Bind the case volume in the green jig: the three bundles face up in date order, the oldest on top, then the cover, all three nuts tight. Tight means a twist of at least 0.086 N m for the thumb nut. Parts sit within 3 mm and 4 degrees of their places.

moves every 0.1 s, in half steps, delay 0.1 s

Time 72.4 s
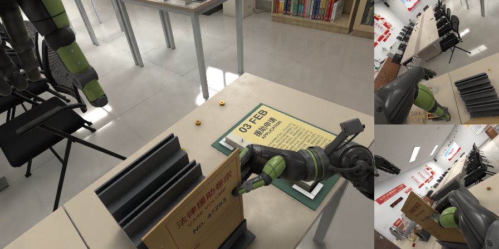C541 R504594313426501433433486573000t516542624i520554625m504552626r487550621l473550609e613641302 L461529304500600500584500446096t515512623i521394624m504394625r487393622l472396602e473531235

R504466500
R505470502
R508476503
R511482506
R515488509
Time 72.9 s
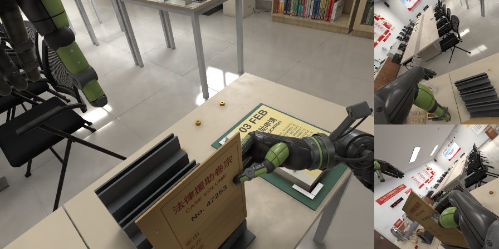C541 R506587314426501433433486573000t516542624i520554625m504552625r487549621l473550609e610642305 L461529304500600500584500446096t515512623i521394624m504394625r487393622l472396602e473531235

R518494512t503539477i500479489r501497499
R521498515i500477489r500500501
R522498517
R525498520
R527498524t502538478i500476488r500498499
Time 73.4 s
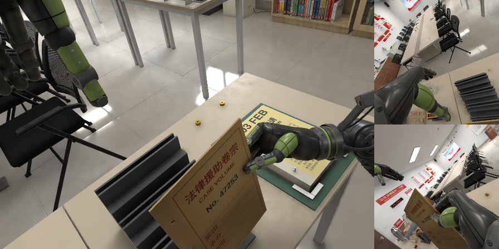C541 R511586319426501432433486573000t517543624i520555625m504551625r488548621l473550609e616639309 L461529304500600500584500446096t515512623i521394624m504394625r487393622l472396602e473531235

R530498525e529490508
R530496526
R533494528
R533488528
R534486529t501538478
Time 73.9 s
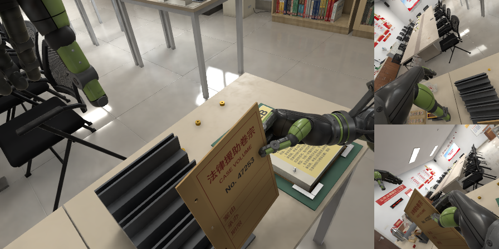C541 R520586327426501433433486573000t517543624i520555625m504551625r487547621l473550609e625636312 L461529304500600500584500446096t515512623i521394624m504394625r487393622l472396602e473531235

R534484529
R533482528
R534482525
R532482526
R530480526t500537478r501499500
